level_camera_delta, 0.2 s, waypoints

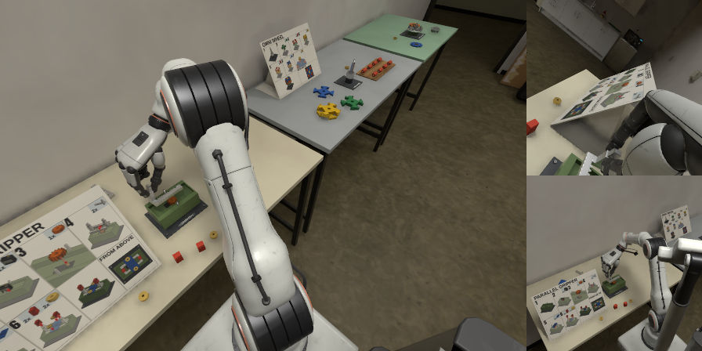R -346 592 475, -13 98 -16, -60 -21 -77, 0, tips 22 53 176, 24 79 178, 9 64 89, -15 61 79, -31 60 72. Base. Camera 756, 0 74 67, 100 0 0

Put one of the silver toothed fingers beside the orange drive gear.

R503507505497504500500t505532487i505468485m500500500r500500500l501500500
